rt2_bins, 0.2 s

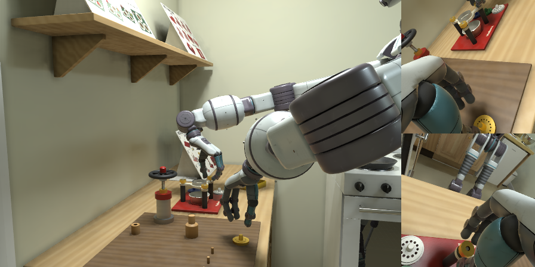R 752 -198 116, 0 1 -100, -96 28 0, 32, tips 21 32 153, 33 84 155, 9 84 154. L 528 151 86, 0 1 -100, -85 53 0, 40, tips 21 -28 153, 34 -88 154, 9 -88 154. Base. Camera 281 1089 457, 37 -92 -12, -93 -37 -1

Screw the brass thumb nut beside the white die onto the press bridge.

0 128 128 128 128 128 128 185 128 128 128 128 128 128 128 128 128 128 128 128 128 128 128 170 128 128 128 128 128 128 128 128 128 128 128 128
